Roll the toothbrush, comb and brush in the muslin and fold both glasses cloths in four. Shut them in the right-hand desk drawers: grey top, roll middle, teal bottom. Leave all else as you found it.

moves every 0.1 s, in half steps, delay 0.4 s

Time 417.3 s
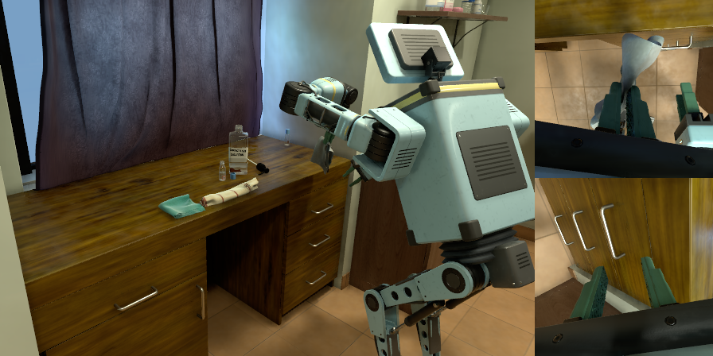C521 R595667676450575544445433551040e693658653 L567622663475596509585517551008e526570603

R500540502e500542502 L500542500e495582512
R500536500502500500500e498542502 L500538500e497584512
R500524500e494540503 L500524500e501578514
Re494526503 L500510500502500500500e503560512
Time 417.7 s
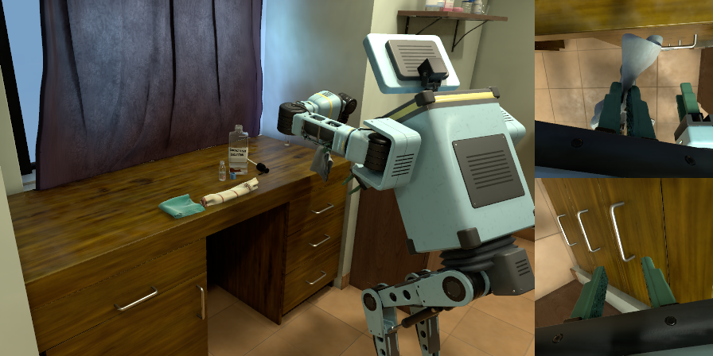C521 R595676676450575544445433551040e692666653 L567630663475596509584517551008e525586605

Le503530506
hold
R500502500
hold
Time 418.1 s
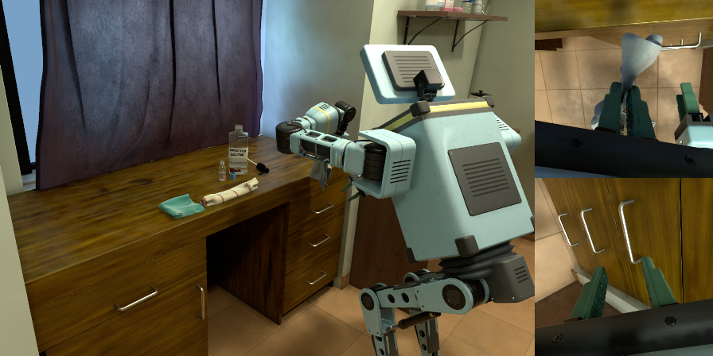C521 R595682676450574545445433550040e692674654 L567637663475596509584517551008e525602607

hold
R500502500
hold
hold
